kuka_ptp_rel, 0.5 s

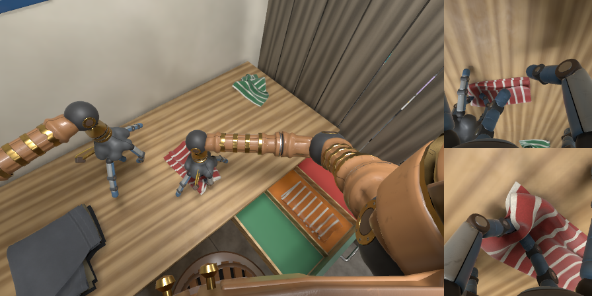R joints 39 49 -106 101 47 -86 46, 534 -46 839, 0 0 -100, 92 40 0, 13, tips 0 -18 178, 132 0 168, 0 15 176, -130 0 169. L joints 59 68 -102 112 67 -80 -57, 608 218 998, 5 -13 -99, 39 92 -10, 44, tips 0 32 179, 146 0 158, 0 -32 179, -146 0 158. Torso joints 508. Base. Head -15 57. Camera 105 -16 1739, 52 -14 -84, -26 -97 0

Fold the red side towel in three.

R: PTP_REL {A1 1.15, A2 -0.21, A3 -1.02, A4 1.29, A5 -0.52, A6 -0.25, A7 0.49}
R: GRIP(42.3)
R: SET_thumb({thumb_x 0.0, thumb_y -4.1, thumb_z 0.4})
R: SET_index({index_x 5.7, index_y 0.0, index_z -4.0})
R: SET_middle({middle_x -0.2, middle_y 4.1, middle_z 0.9})
R: SET_ring({ring_x -6.5, ring_y 0.0, ring_z -4.7})
L: PTP_REL {A1 -0.02, A2 -0.01, A3 0.00, A4 -0.05, A5 0.01, A6 0.01, A7 -0.03}
L: GRIP(44.0)
